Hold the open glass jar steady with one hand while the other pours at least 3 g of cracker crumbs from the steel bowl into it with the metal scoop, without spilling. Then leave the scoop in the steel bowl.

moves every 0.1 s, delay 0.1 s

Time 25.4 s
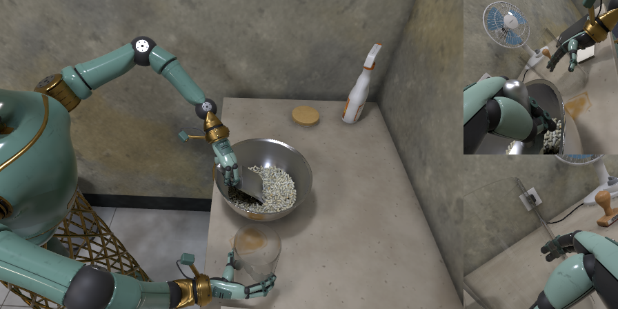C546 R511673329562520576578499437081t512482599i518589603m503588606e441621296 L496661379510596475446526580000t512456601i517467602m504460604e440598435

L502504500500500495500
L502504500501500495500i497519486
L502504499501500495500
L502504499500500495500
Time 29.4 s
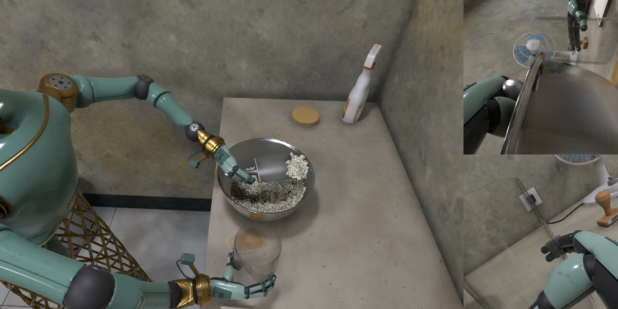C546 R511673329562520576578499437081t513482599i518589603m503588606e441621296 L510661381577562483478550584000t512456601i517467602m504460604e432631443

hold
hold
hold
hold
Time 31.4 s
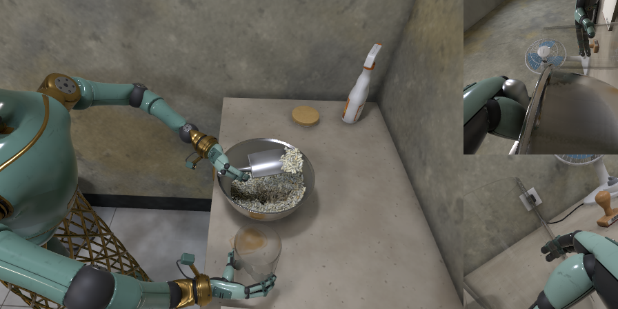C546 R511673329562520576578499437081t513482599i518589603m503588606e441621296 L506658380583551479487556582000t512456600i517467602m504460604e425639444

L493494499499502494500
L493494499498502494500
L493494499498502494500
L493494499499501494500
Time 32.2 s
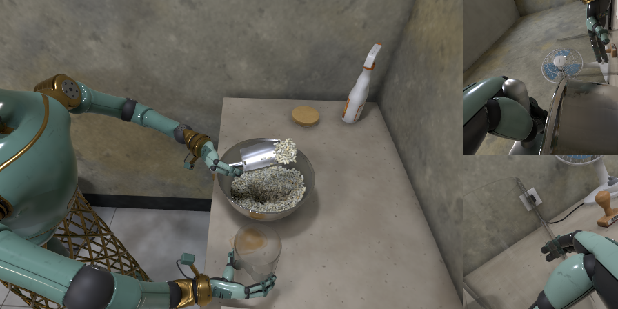C546 R511673329562520576578499437081t513482599i518589603m503588606e441621296 L502653380590535473501560580000t512456600i517467602m504460604e417650440

L496494500500502494500e501502496
L496495500500502494500e502502497
L496495499499503494500e503501497
L497495499499503494500e503500497
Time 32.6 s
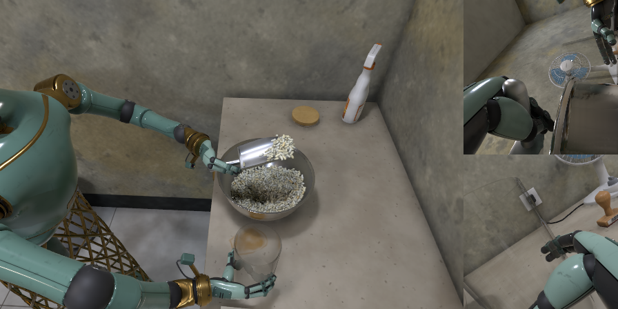C546 R511673329562520576578499437081t513482599i518589603m503588606e441621296 L501650380591528469508560579000t512456600i517467602m504460604e416651440

L497495500499503494500e504500498
L497495500499502494500e504500498
L498495500500502495500e504500497
L498496499500502496500e504500496
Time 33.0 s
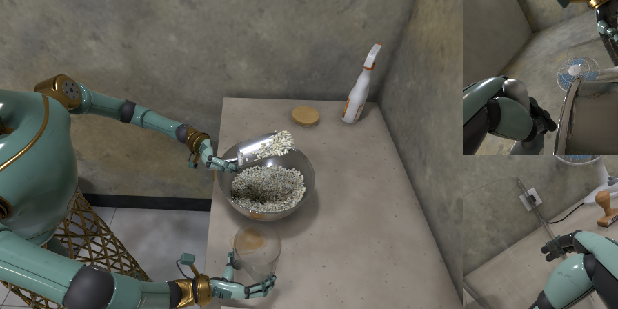C546 R511673329562520576578499437081t513482599i518589603m503588606e441621296 L500648380592519465517561578000t512456600i517467602m504460604e416651440

L498498499500501497500
L498498499500501498500
L498498499500501498500
hold
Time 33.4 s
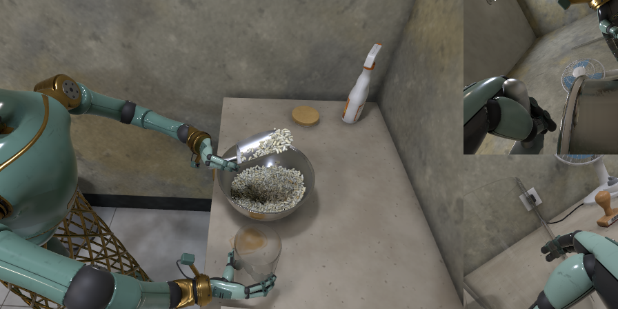C546 R511673329562520576578499437081t513482599i518589603m503588606e441621296 L500647380592515463521560577000t512456600i517467602m504460604e417651439

L498500500
hold
hold
hold
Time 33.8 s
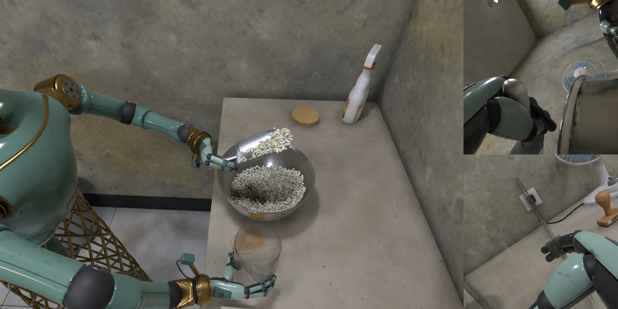C546 R511673329562520576578499437081t513482599i518589603m503588606e441621296 L500647380592514463522560577000t512456600i517467602m504460604e416652439

hold
hold
hold
hold
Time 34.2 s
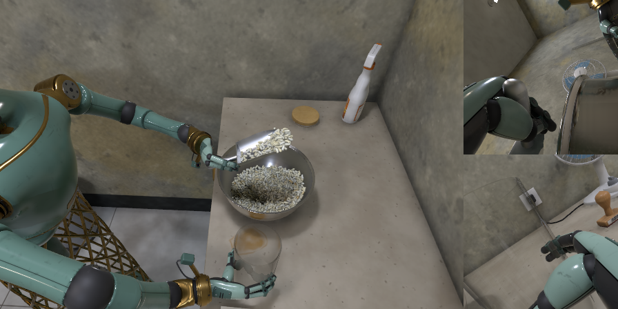C546 R511673329562520576578499437081t513482599i518589603m503588606e441621296 L500647380592514463522559577000t512456600i517467602m504460604e416651439

hold
hold
L498499499
L497498498500501501500
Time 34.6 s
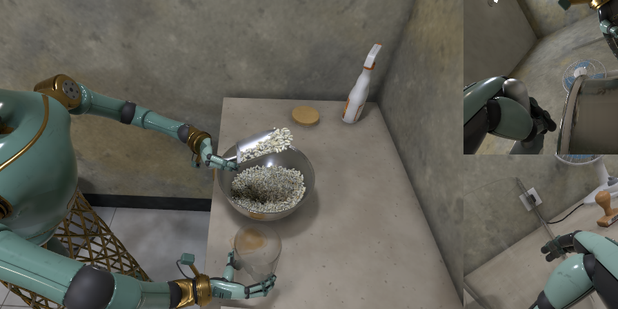C546 R511673329562520576578499437081t513482599i518589603m503588606e441621296 L500647380592514463522559577000t512456600i517467602m504460604e416651439

L496498498
L496499498500501502500
L495499497500502503500t511477485
L494498497500502504500
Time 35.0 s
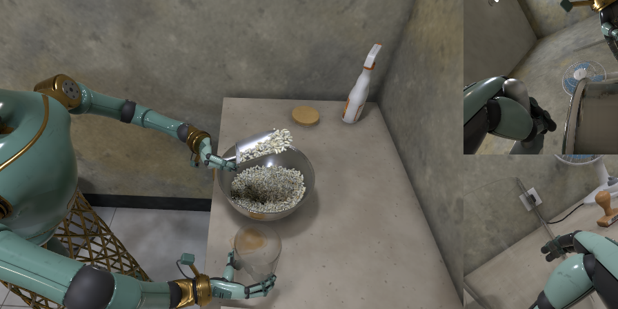C546 R511673329562520576578499437081t513482599i518589603m503588606e441621296 L499647379591516462522560577000t512456600i517467602m504460604e417651440

L494497497500503505500
L493496496500503505500
L493496495500503505500
L492496494500504506500i497518487
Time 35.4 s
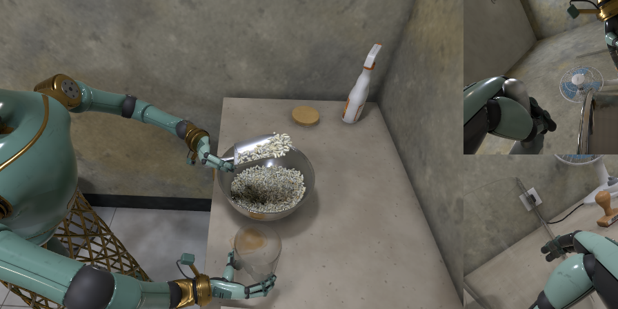C546 R511673329562520576578499437081t513482599i518589603m503588606e441621296 L497646378588522458520562576000t512456600i517467602m504460604e417648443

L492496494500505507500
L492495494500505506500
L492496493501505506500
L492496491501505506500
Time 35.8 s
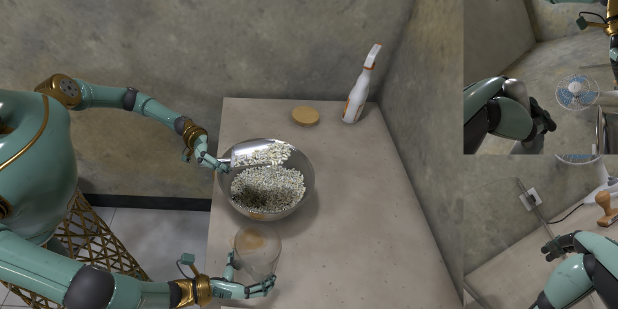C546 R511673329562520576578499437081t513482599i518589603m503588606e441621296 L494644376582531452519564574000t512456600i517467602m504460604e419643446

L492496491501505505500
L492496491501505505500
L492496490501505505500
L491497490501505504500
